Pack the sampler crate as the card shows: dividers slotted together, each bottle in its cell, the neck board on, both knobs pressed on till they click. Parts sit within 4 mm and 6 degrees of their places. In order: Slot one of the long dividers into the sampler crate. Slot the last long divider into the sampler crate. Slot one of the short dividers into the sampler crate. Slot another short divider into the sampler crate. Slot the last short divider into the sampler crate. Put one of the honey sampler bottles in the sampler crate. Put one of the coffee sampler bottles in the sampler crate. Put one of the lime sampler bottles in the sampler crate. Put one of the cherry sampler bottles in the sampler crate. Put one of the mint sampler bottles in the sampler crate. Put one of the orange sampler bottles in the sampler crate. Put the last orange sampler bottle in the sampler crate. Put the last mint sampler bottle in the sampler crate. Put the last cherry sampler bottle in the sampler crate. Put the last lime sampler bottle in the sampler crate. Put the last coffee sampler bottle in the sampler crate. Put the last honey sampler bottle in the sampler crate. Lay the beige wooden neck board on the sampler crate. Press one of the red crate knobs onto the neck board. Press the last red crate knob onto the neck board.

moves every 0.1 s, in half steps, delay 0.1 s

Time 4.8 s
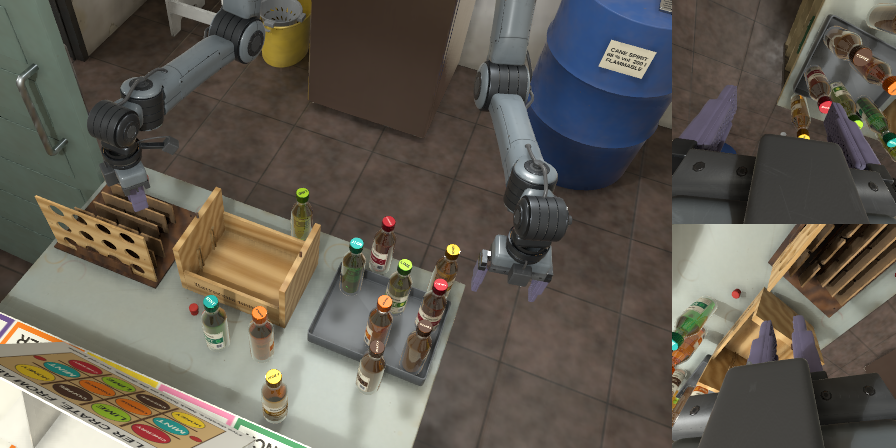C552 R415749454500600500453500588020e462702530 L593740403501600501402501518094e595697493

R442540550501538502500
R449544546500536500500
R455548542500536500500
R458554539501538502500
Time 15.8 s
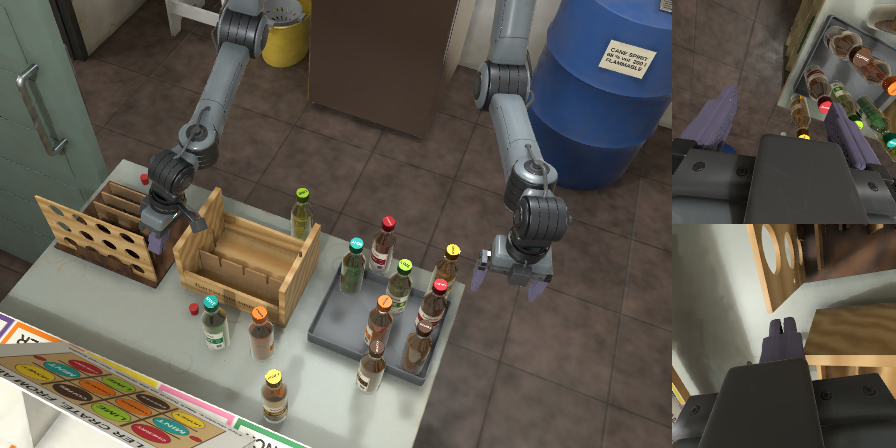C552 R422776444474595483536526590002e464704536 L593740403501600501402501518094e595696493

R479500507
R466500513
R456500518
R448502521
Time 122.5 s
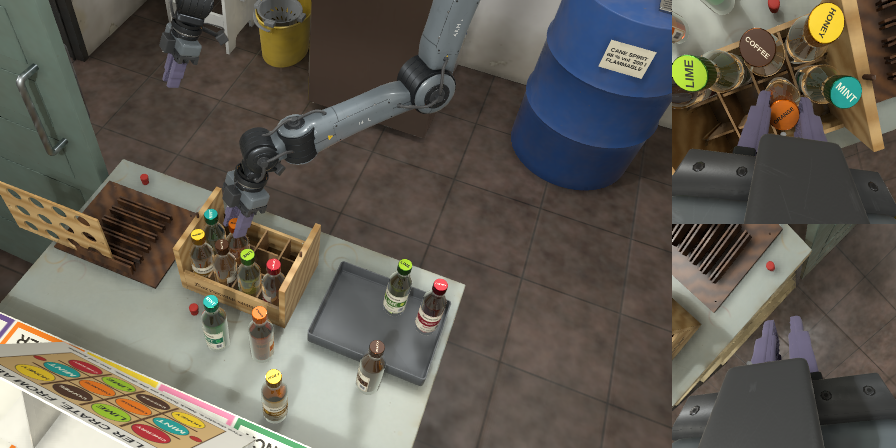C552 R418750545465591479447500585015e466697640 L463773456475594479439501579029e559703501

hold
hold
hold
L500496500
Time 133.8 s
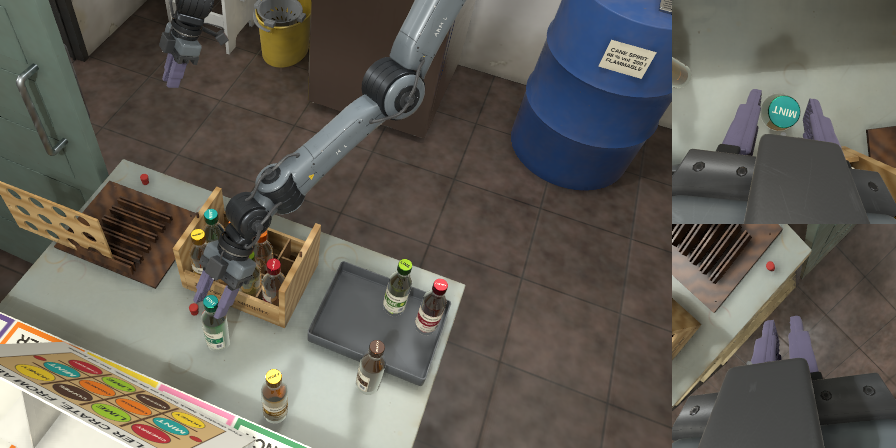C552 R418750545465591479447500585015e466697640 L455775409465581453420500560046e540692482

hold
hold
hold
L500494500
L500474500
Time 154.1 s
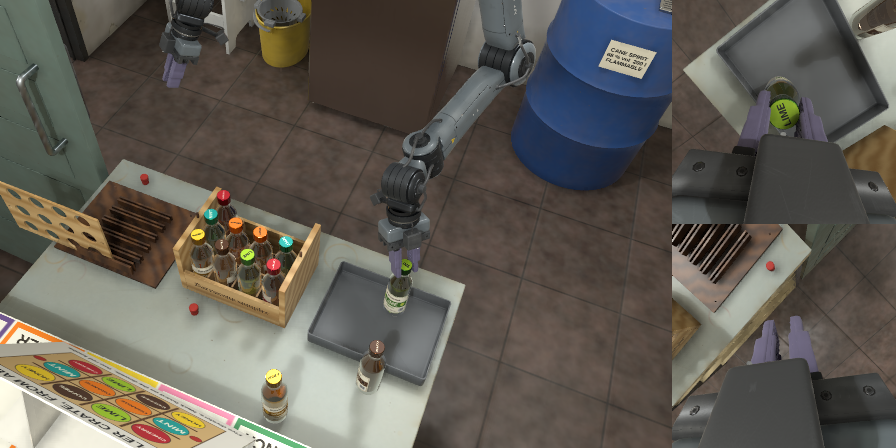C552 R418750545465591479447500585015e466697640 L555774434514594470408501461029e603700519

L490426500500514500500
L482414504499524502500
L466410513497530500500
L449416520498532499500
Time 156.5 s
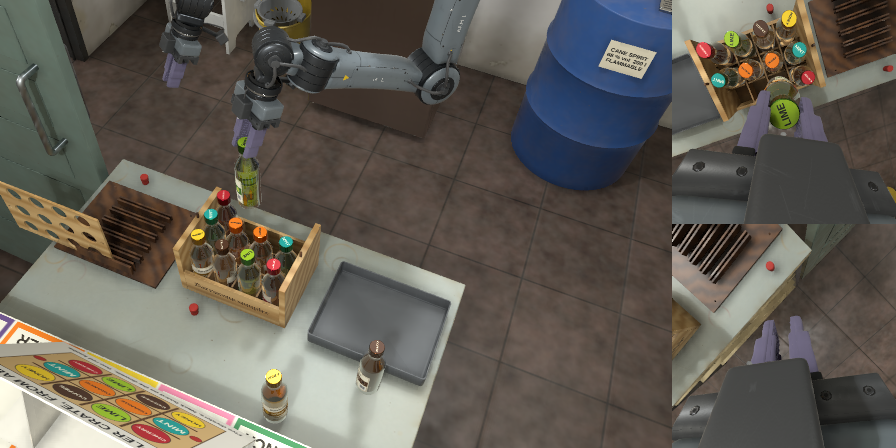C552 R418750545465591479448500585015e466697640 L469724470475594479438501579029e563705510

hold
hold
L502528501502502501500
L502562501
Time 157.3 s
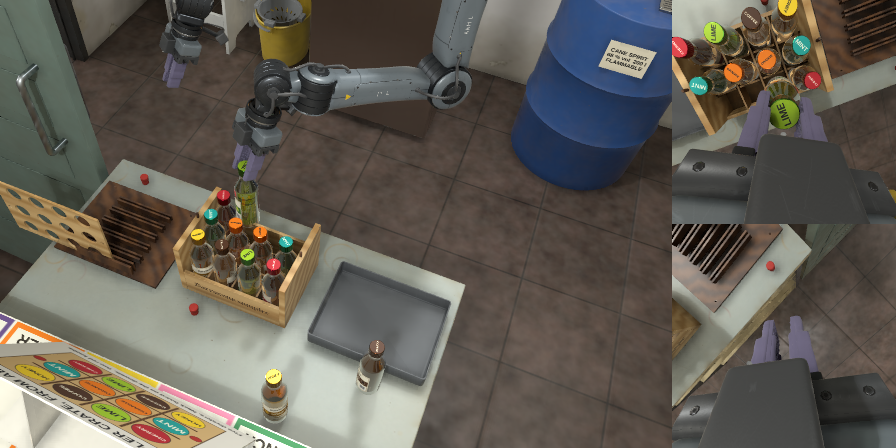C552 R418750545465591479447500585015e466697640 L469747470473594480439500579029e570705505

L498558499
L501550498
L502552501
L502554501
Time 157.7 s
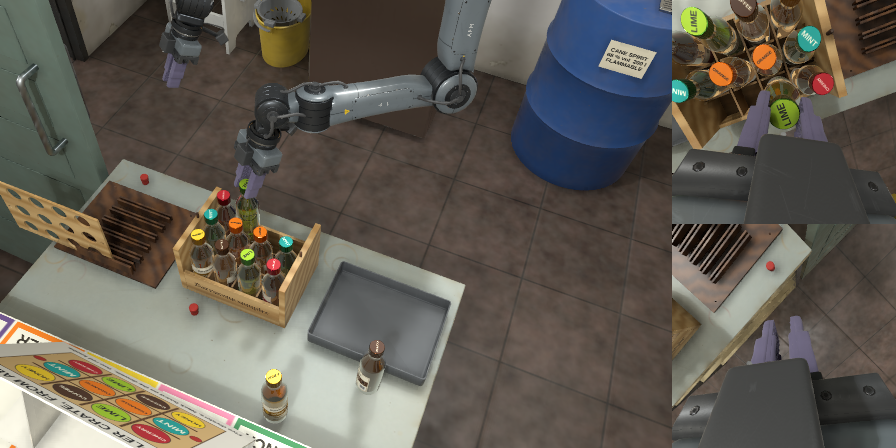C552 R418750545465591479447500585015e466697640 L468758470473594480439500579029e571704502

L500556500
L498554499
L500544500e495498486
L502532501
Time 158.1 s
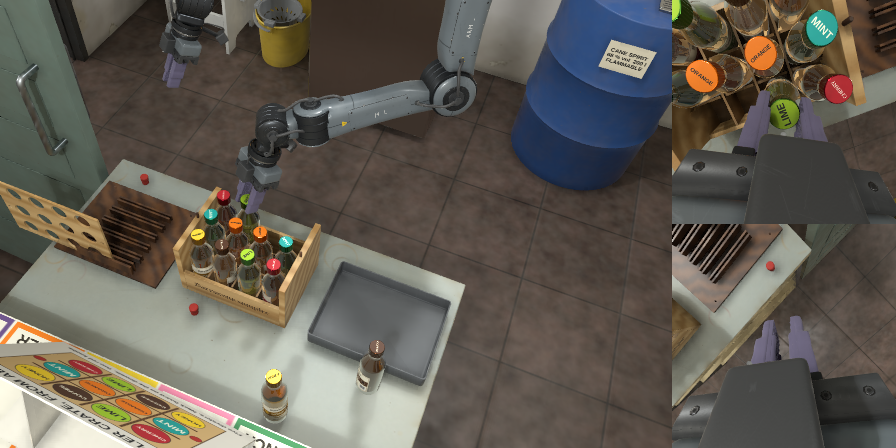C552 R418750545465591479447500585015e466697640 L468771470473594480439500579029e571704500

L501516498
hold
hold
L500504500500500500515
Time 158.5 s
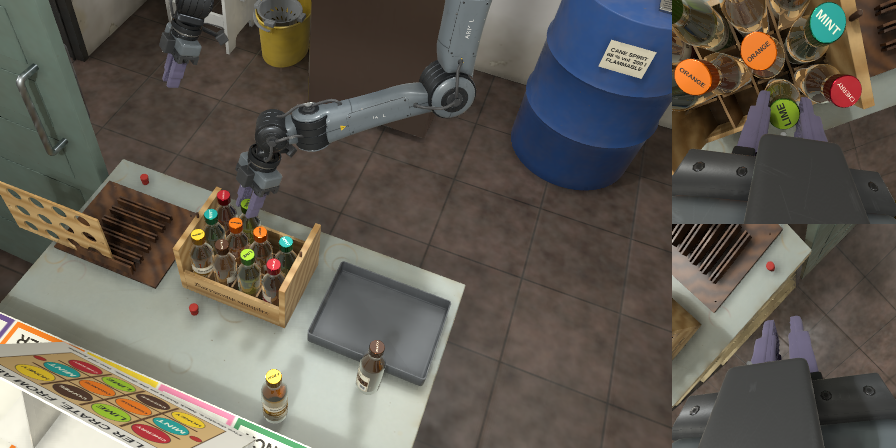C552 R418750545465591479447500585015e466697640 L468773470474594480439500579029e570704498

L500504500500500500510
hold
hold
L501496498
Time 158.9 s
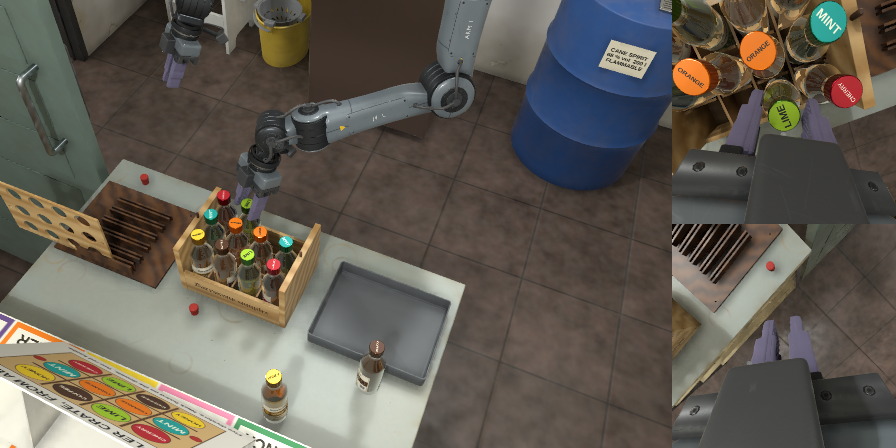C552 R418750545465591479447500585015e466697640 L468774470474594480439500579039e570704498

L501474498
L503450500500498500500
L510436490497490500500
L520436472496480502507
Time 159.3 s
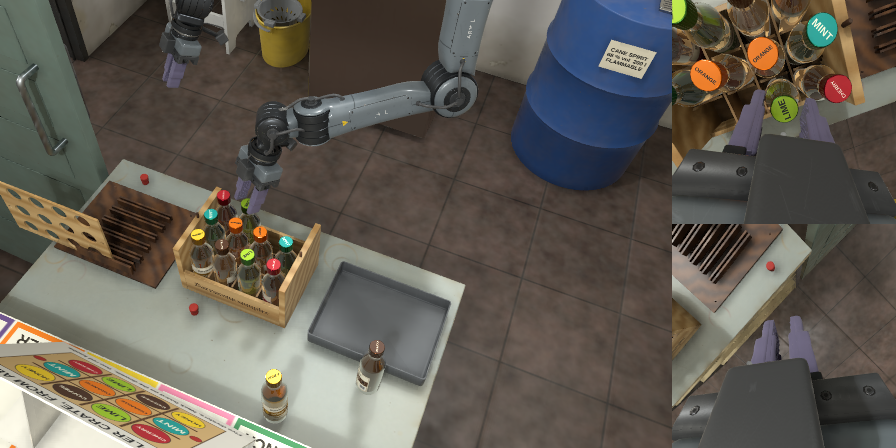C552 R418750545465591479447500585015e466697640 L469766470474594479438500578039e571704499

L541456446493472503500
L560480427490470503500
L568496416490470503500
L569504414493472503500
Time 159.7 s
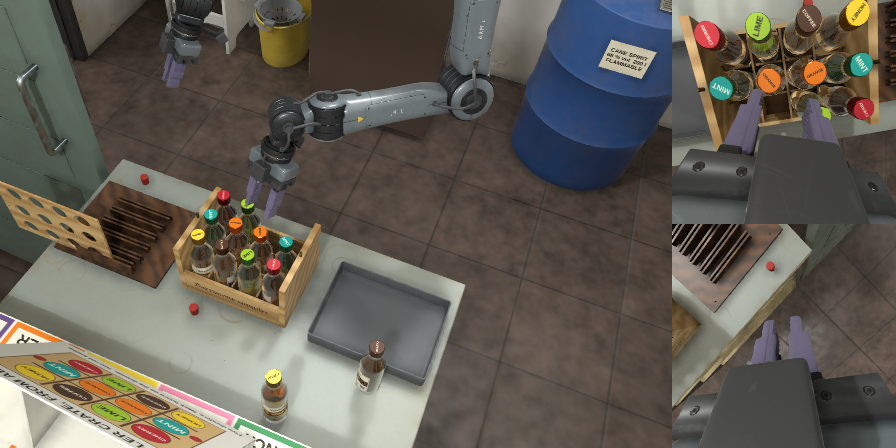C552 R418750545465591478447500585015e466697640 L479758457477592469423503564046e579703496

L568504413493472503500
L569504414493472503500
L569502414492472504500
L571504415492472501500
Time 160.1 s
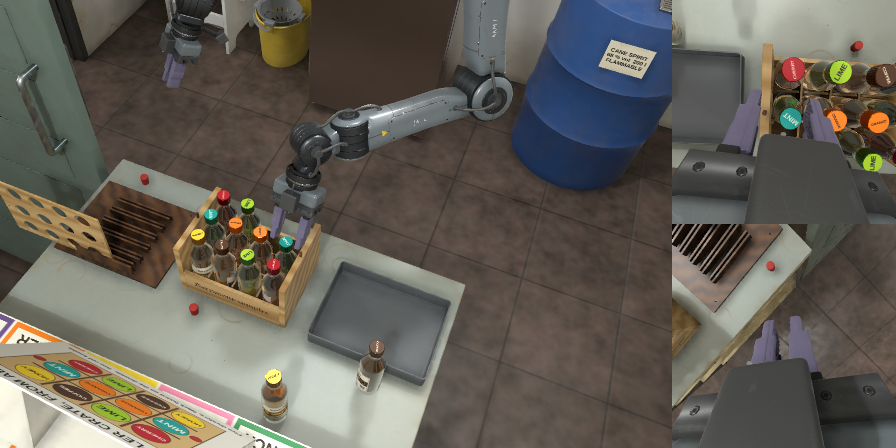C552 R418750545465591478447500585015e466697640 L496759435483590459410503543046e588700494

L572504414492472501500e524488480
L572502414493470503500
L572502414493472503500
L571504415490472503500
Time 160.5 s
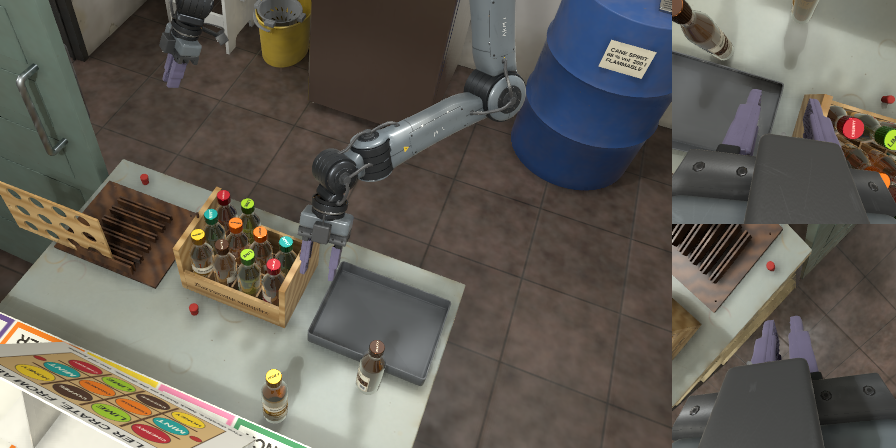C552 R418750545465591478447500585015e466697640 L510760419491587452403503524046e592699491

L571502415490472503500
L571500415493472503500
L570502417493472503500
L567504420492472501500e496490475
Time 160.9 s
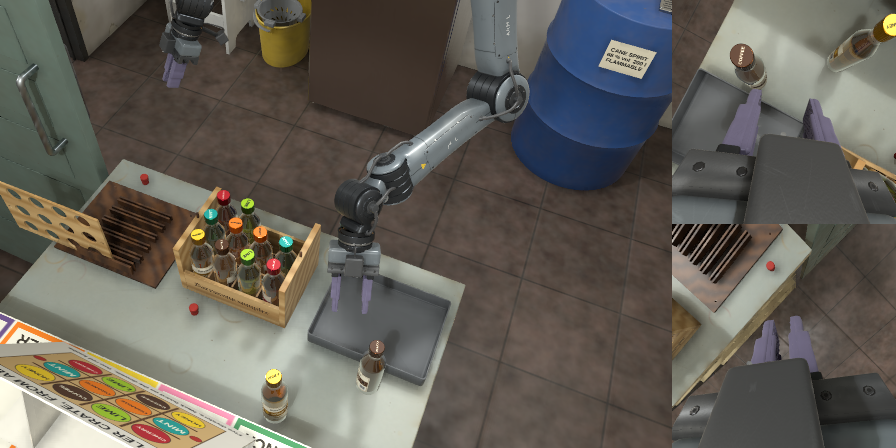C552 R418750545465591478447500585015e466697640 L526760400500584446400502503046e593698489

L558502431493476503500e495490472
L544500446494482501500e494492481
L523500472497490500500e495496489
Le500498497
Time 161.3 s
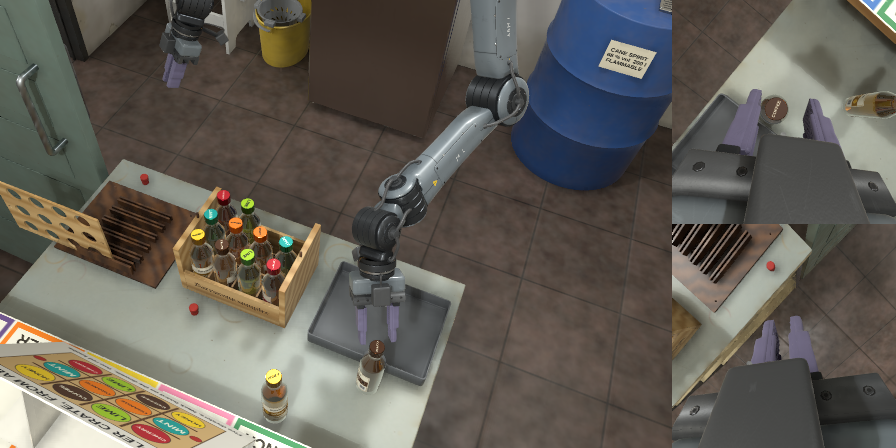C552 R418750545465591478447500585015e466697640 L537761386508582443401500486046e591696484

L502500501
hold
L500500500
hold
L500512500
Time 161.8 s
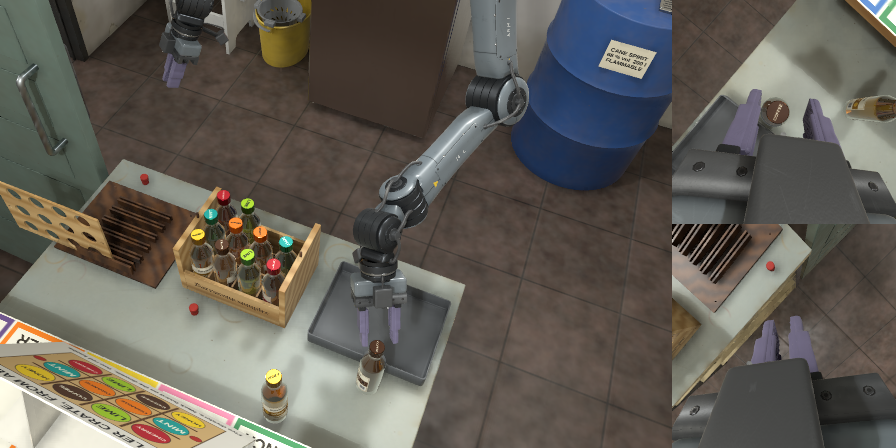C552 R418750545465591479447500585015e466697640 L537761386508582443401500486046e591696484

L503532500
L502544501
L500544500
L500540500
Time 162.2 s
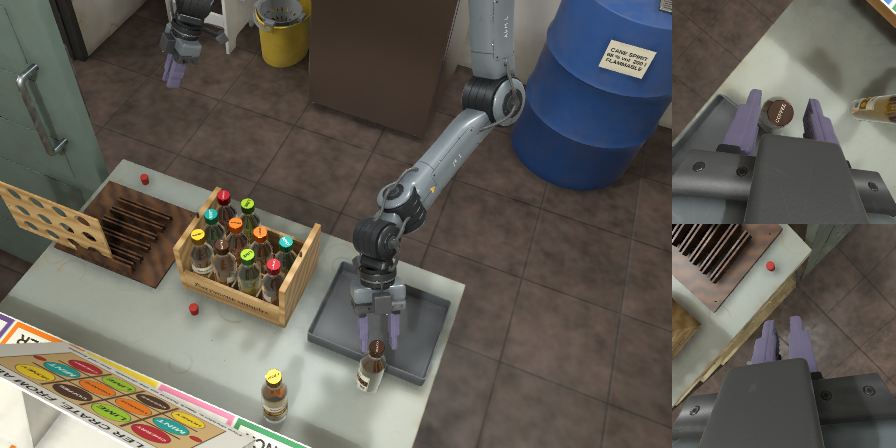C552 R418750545465591479447500585015e466697640 L538768386508582443401501486046e589696483

L500538500
L500528500
hold
L500502500
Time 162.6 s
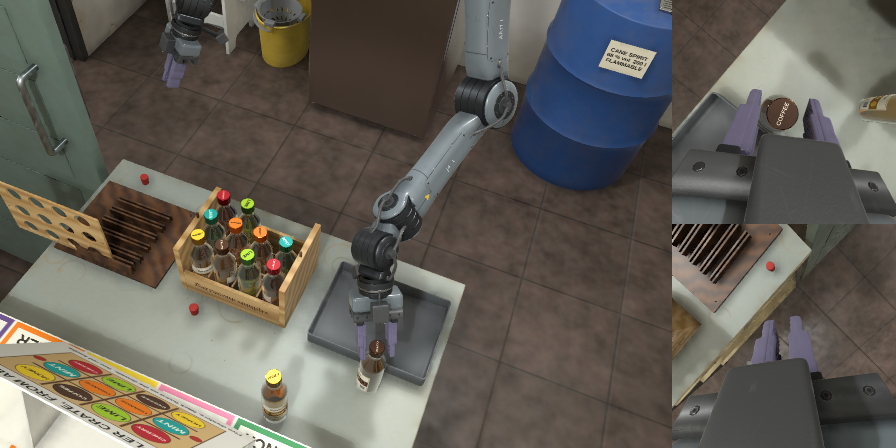C552 R418750545465591479447500585015e466697640 L538775386508582443401500486046e586697483

L500500500500500500472
hold
hold
hold
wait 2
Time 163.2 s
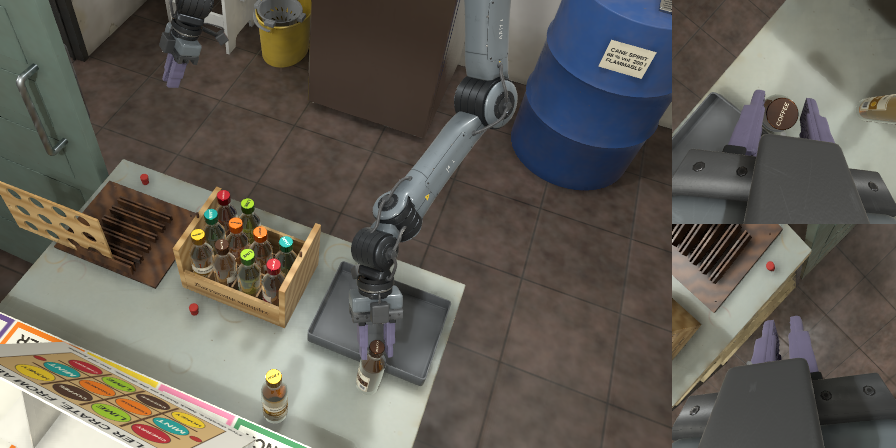C552 R418750545465591479447500585015e466697640 L538775386508582443401500486032e586697483

hold
hold
L500496500
L500476500500502500500
L500448500500504500500
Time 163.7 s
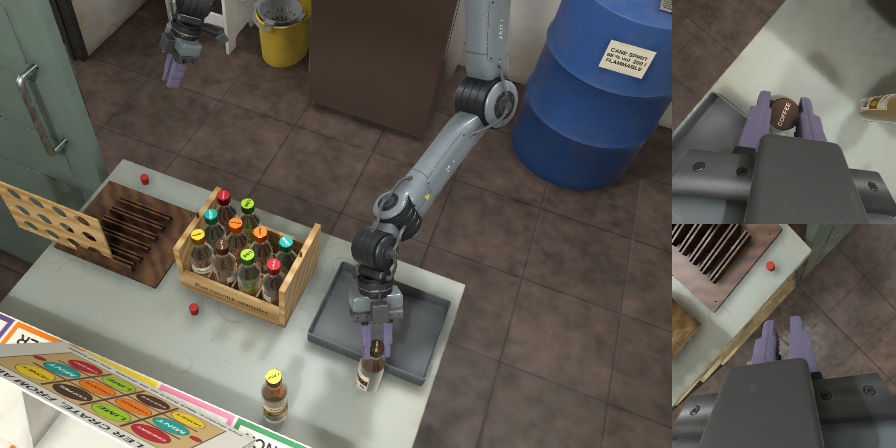C552 R418750546465591479447500585015e466697640 L538773386508582443401501487029e587697483

L496422502498512499500
L487408511498524499500
L478404524499530502500
L470406535499532502500e537498527
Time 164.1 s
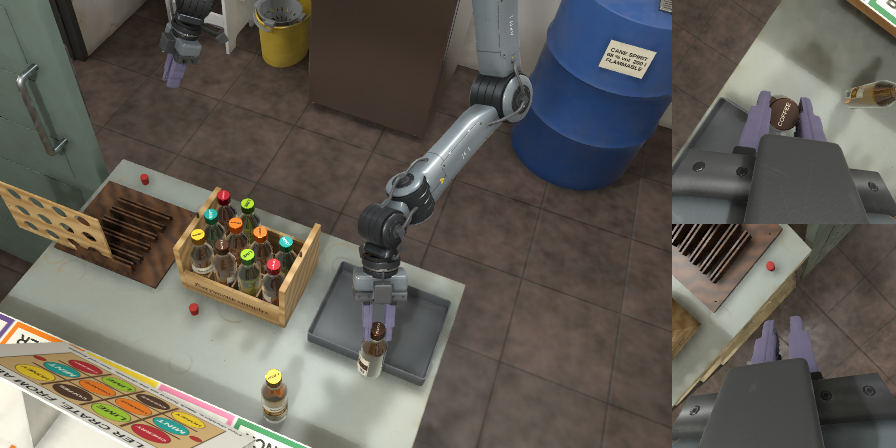C552 R418750545465591479447500585015e466697640 L536757388501582443400501499029e594696486

L460420548497534500500e527502527
L456430554497534500500e513508534
L449442564500534500500e500512537
L444448571500536500500
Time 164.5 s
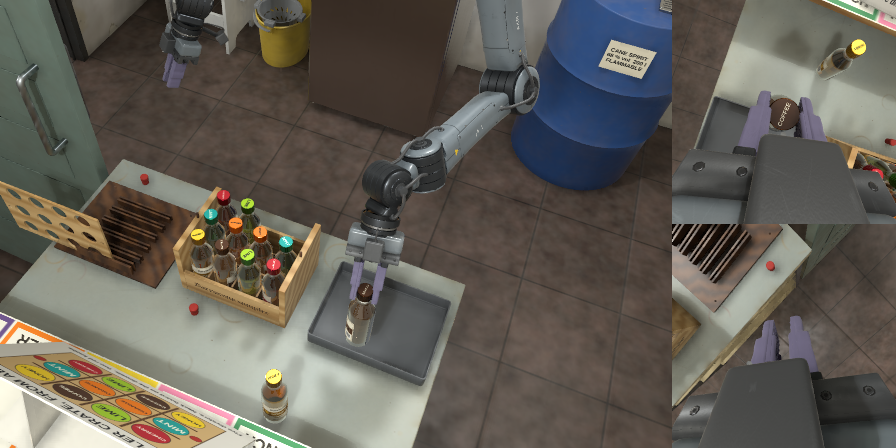C552 R418750546465591479447500585015e466697640 L526739401485582445404501528029e599698495

L442456577499536502500
L442462581499534502500
L438466583500530500500
L436468585500530500500
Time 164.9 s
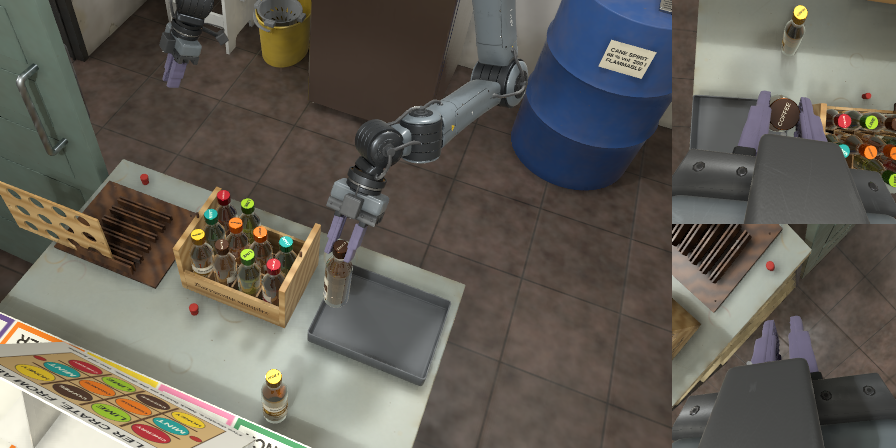C552 R418750545465591479447500585015e466697640 L515732417473582449413501549029e596700502

L436468585499532502500
L438470586499532502500
L435470586500532500500
L436470585502532501500
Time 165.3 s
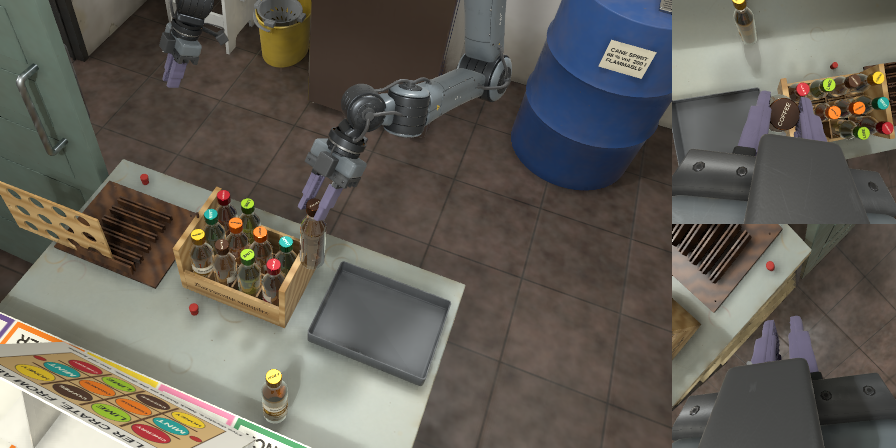C552 R418750545465591479448500585015e466697640 L502725436462582457426502568029e590703510

L437474580500534503500e424512551
L441482578499536502500
L447488573500534500500
L451496571502530501500
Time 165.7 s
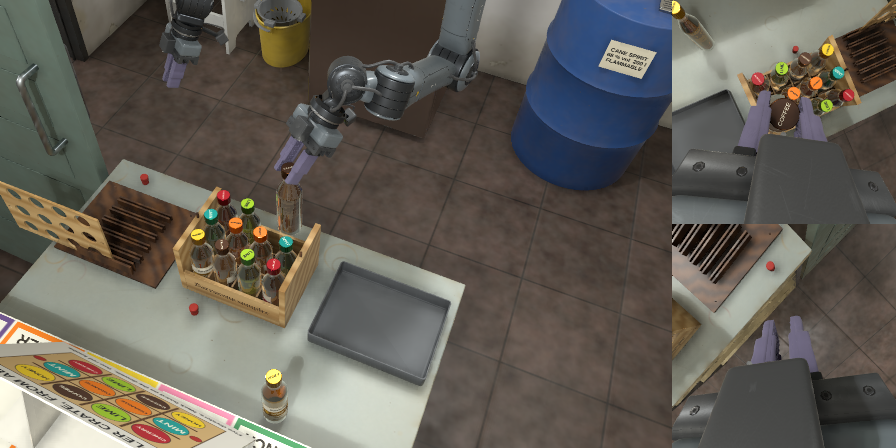C552 R418750545465591479448500585015e466697640 L490720453452582468446502584029e576706521

L457512560502524501500
L471524543500520500500
L486518522
L495506511
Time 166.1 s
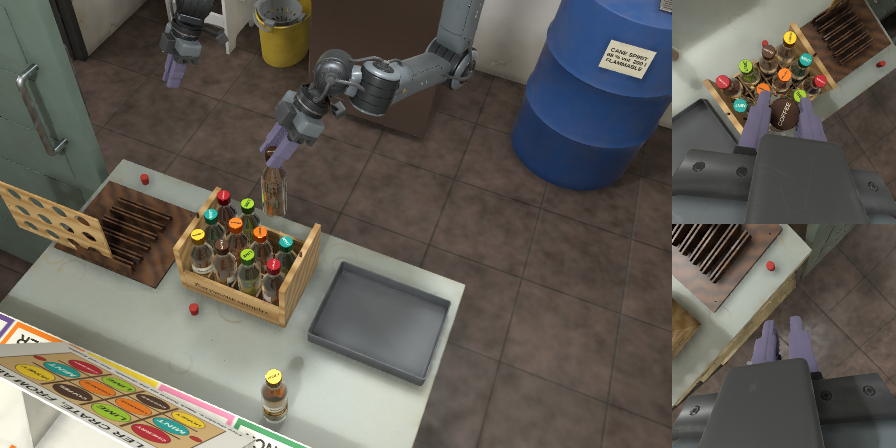C552 R418750545465591479447500585015e466697640 L482724464447582477461501592029e574706522

L498500503
hold
hold
hold
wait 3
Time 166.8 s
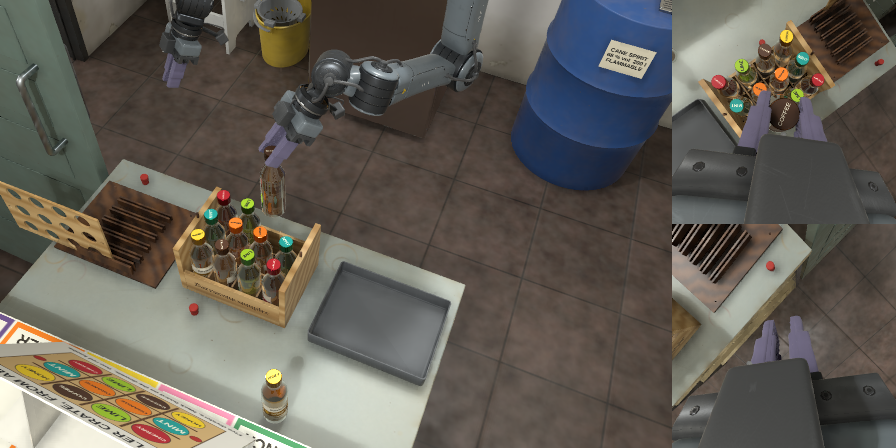C552 R418750545465591479447500585015e466697640 L482724465447582477461501592029e577706521

L497530498
L495564496502502501500
L502586497
L500594503
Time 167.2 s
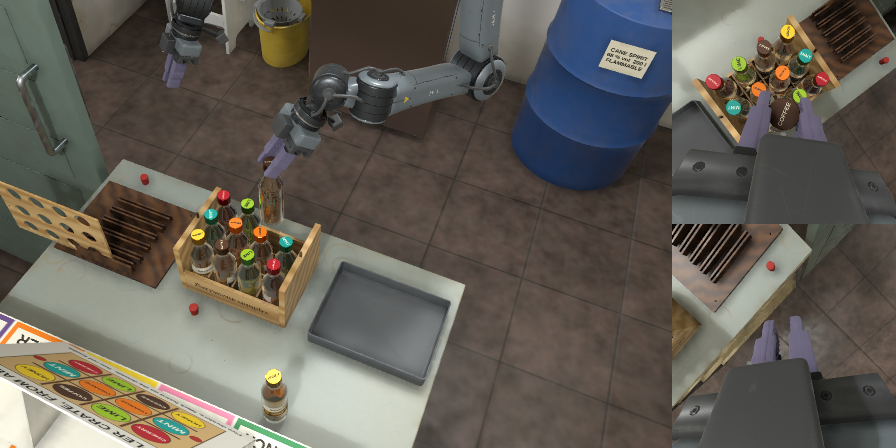C552 R418750545465591478447500585015e466697640 L481736464446581478462500592029e590703510

L503586502
L504570501
L504558501
L502552501
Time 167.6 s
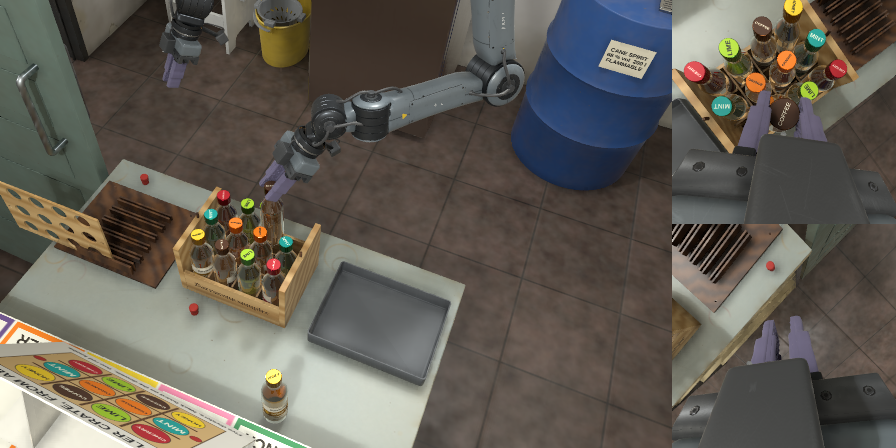C552 R418750545465591479447500585015e466697640 L481751464446582478462500592029e595702506

L503552500
L501554498
L503556500
L500554500
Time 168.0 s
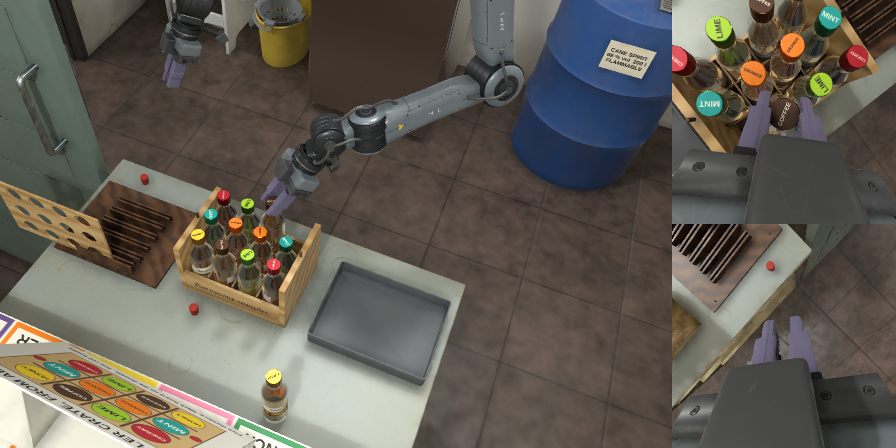C552 R418750545465591479447500585015e466697640 L481765464446582478462500592029e594702506

L500544500
L499532502
L500516500
hold
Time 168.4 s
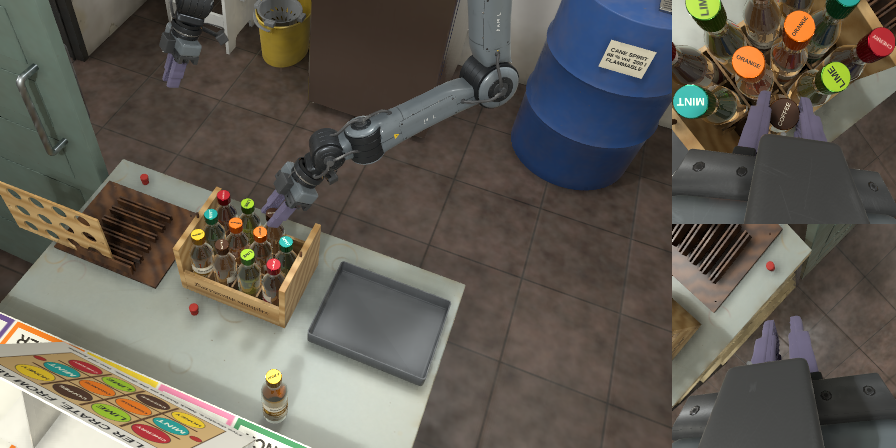C552 R418750545465591479447500585015e466697640 L481773464447582478462500592029e592702506

hold
L502502501500500500515
L500502500500500500510
hold
hold
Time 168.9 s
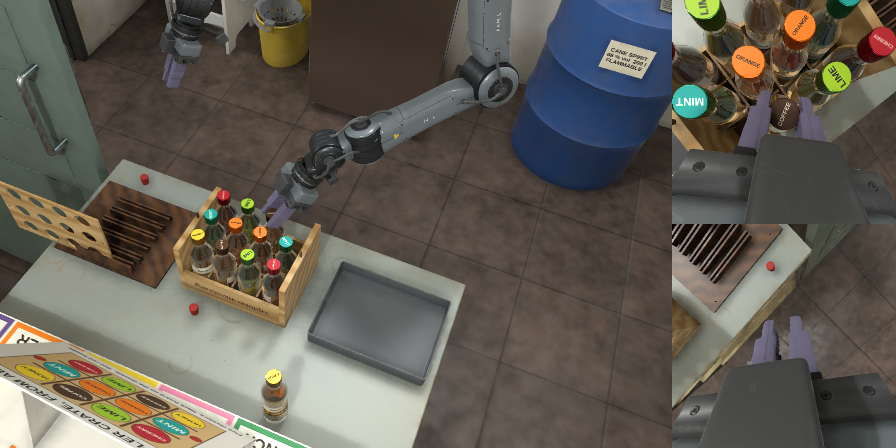C552 R418750545465591479447500585015e466697640 L481773464447582478462500592039e592702506

hold
hold
L500488500
L500466500
L500448500500498500500
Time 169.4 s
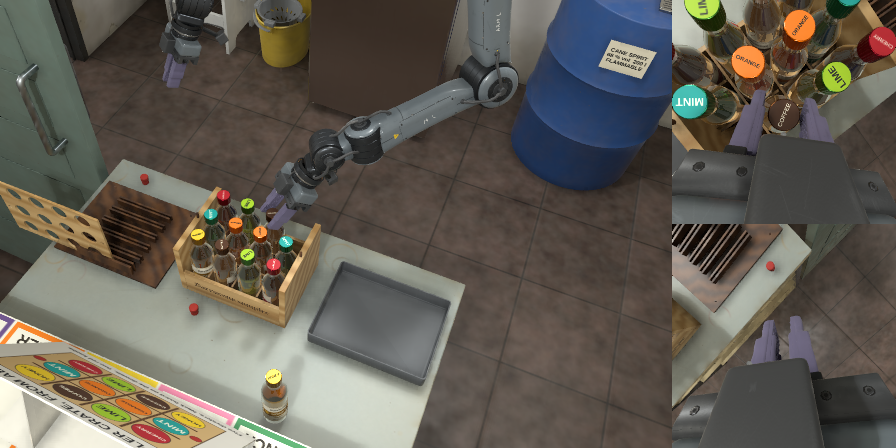C552 R418750545465591479447500585015e466697640 L481772464447582478462500592039e592702506

L503438500500494500500
L501436498500492500500
L500438497500492500500
L500454500500494500500
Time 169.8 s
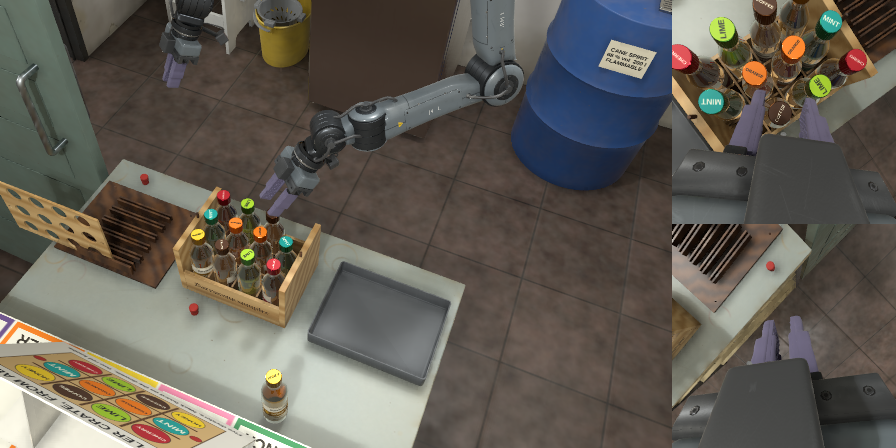C552 R418750545465591479447500585015e466697640 L481759464447581476458500591039e595702507

hold
L500498500
L498500499
hold
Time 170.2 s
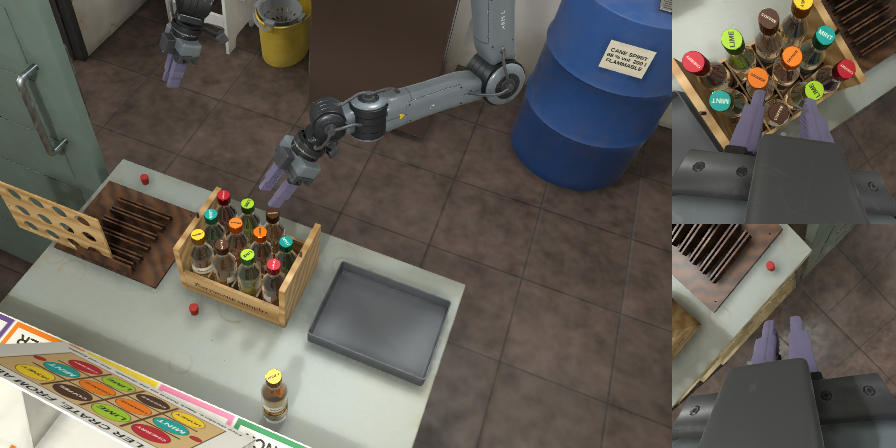C552 R418750545465591479447500585015e466697640 L481753464448581474456500590039e595702507

B501504500
B502516500
B504532500
B506545500
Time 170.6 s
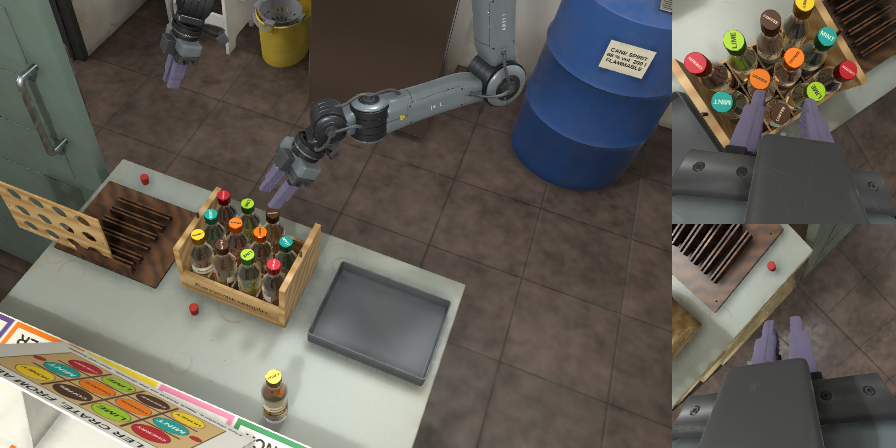C552 R419750544465591479448500585015e467697637 L482753462448581475456500590039e597702505

B506550500
B506547500
B505537500
B503522500
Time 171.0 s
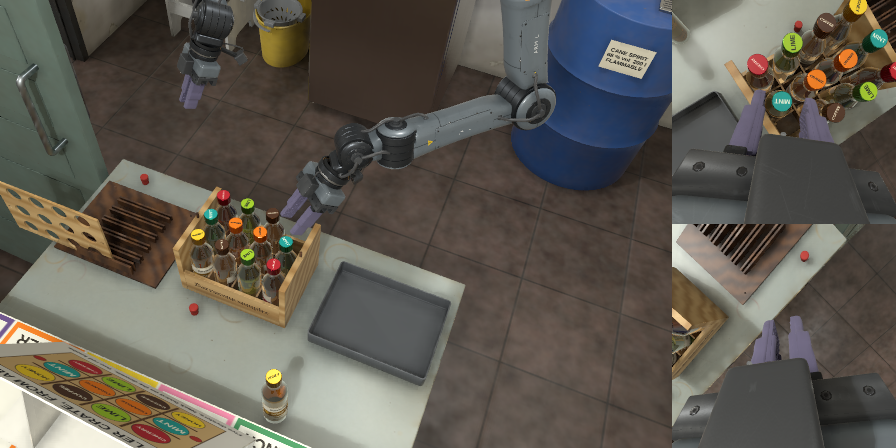C552 R433750524465591478447500585015e482697617 L497753443448582474456500590039e611702485

hold
hold
L498500503
hold
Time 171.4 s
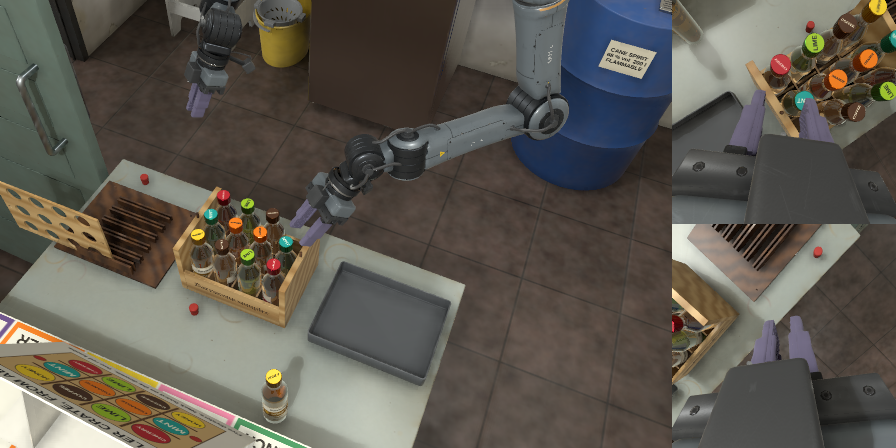C552 R435750522465591479448500585015e483697616 L498753441448581475456500590039e612702484

hold
hold
L495498469500494500507
L491500437500488500500
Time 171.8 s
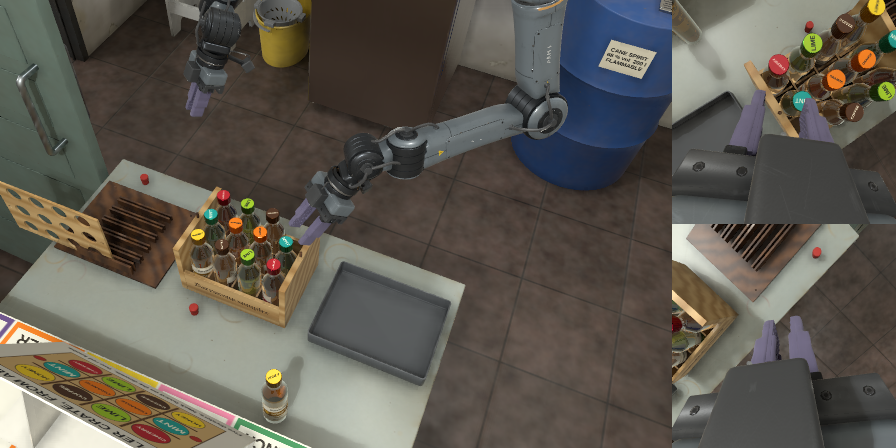C552 R435750522465591479447500585015e483697616 L498753440448582474455500590039e611702483

L488504415500484500500
L486510406500482500500
L484512399500482500500
L485510398500482500500
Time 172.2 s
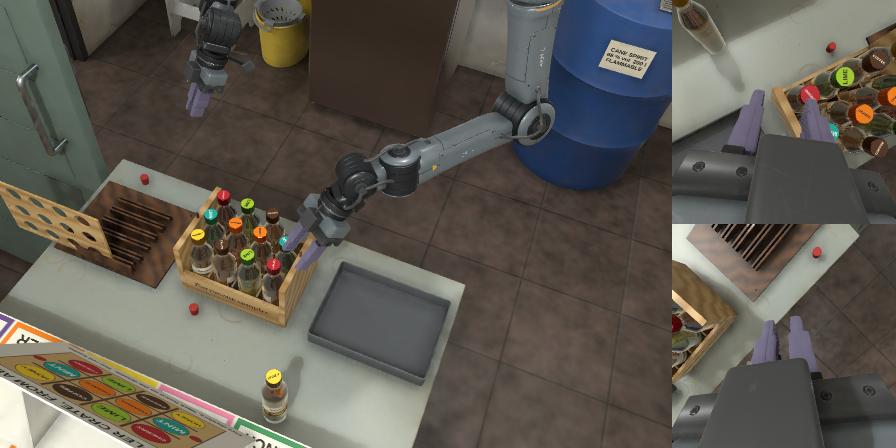C552 R435750522465591479447500585015e483697616 L496754423451581469446500584046e604703479

L487510399498480499500
L489510399498480499500
L487510399500480500500
L485508398500480500500
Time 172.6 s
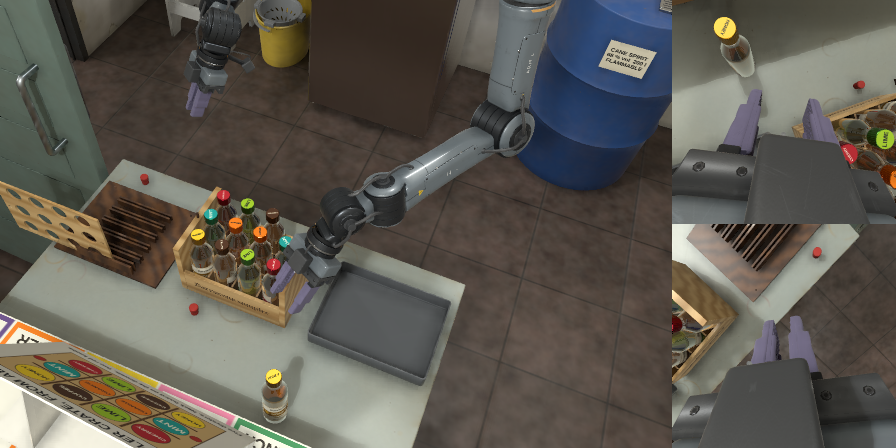C552 R435750522465591479447500585015e483697616 L493757401457582462434500575046e592702470

L485508401498482499500
L486508406498482499500
L489508420500484500500
L492506440500488500500
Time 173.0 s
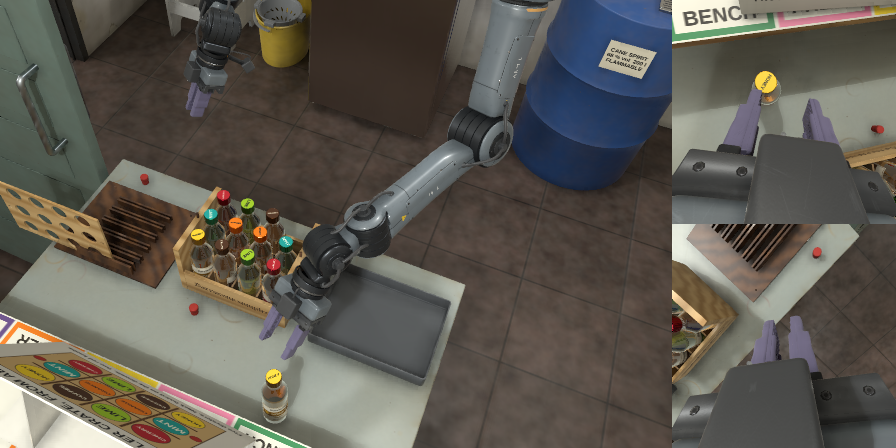C552 R435750522465591479447500585015e483697616 L489759378463582456424500565046e579698459

L497502466
L500500490498498499500
hold
hold
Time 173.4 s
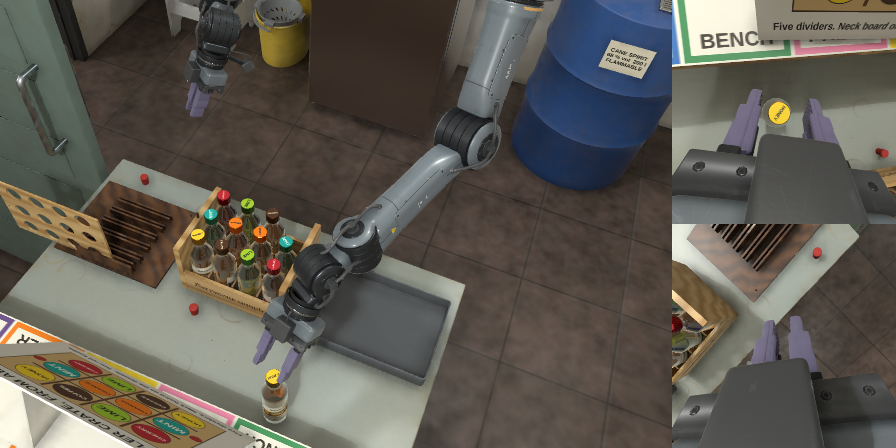C552 R435750522465591478447500585015e483697616 L488760370465582454421501561046e573694454

hold
hold
L500524500
L500546500
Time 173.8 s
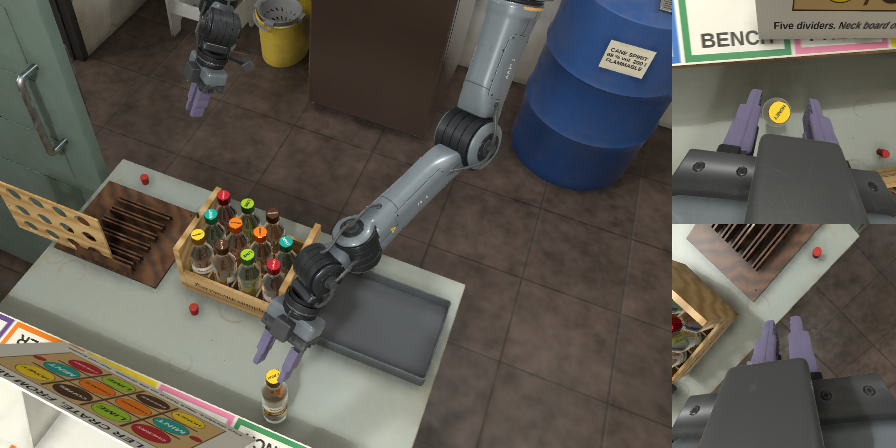C552 R435750522465591479447500585015e483697616 L488760370465581453421501561046e573694454

L500548500502498501500
L500542500
L500542500500500500500
L499536502
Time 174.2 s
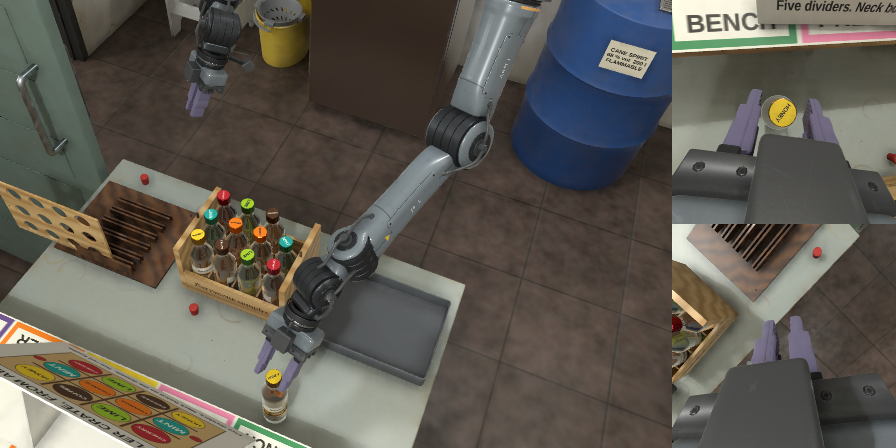C552 R435750522465591479447500585015e483697616 L488771370466582454420500560046e569693453

L500522500
L500506500
hold
L502500501500500500472
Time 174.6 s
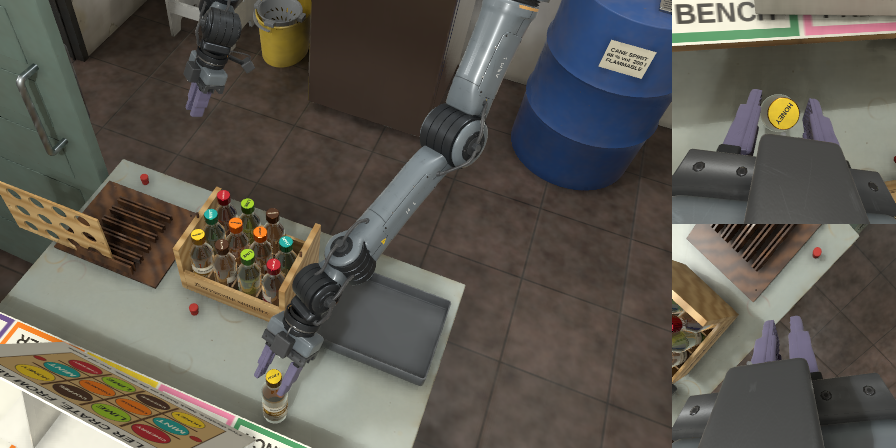C552 R435750522465591479447500585015e483697616 L488775370465582454420500560046e566691453

hold
L500500500
hold
hold
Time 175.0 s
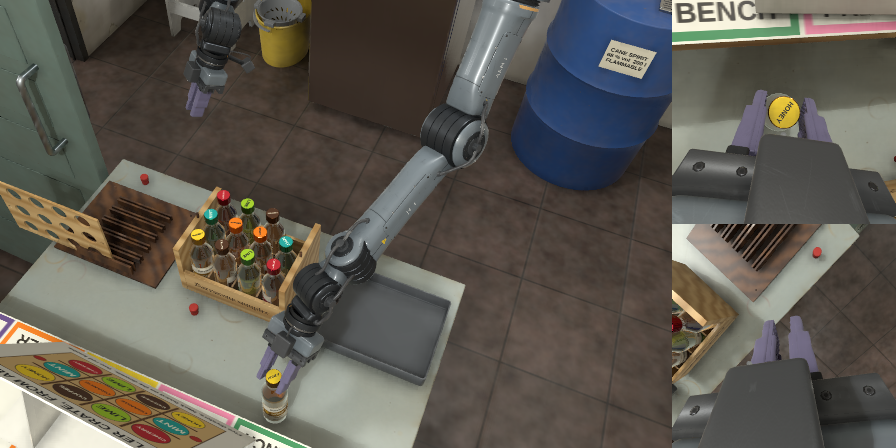C552 R435750522465591479447500585015e483697616 L488775370465582454420500560030e566691453

hold
L500496500
L500476500
L500448497
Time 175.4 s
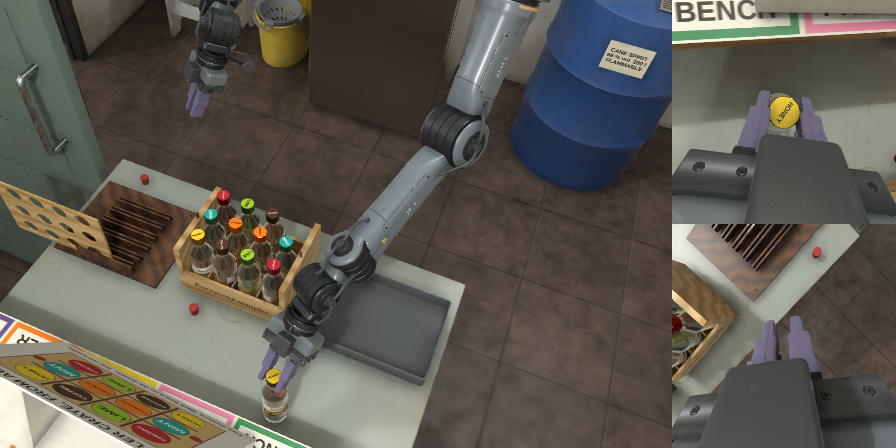C552 R435750522465591479447500585015e483697616 L488774370466582454420500560029e566692453

L498422496500504500500
L497408500499510502500
L496402505499512502500
L498400513499512502500
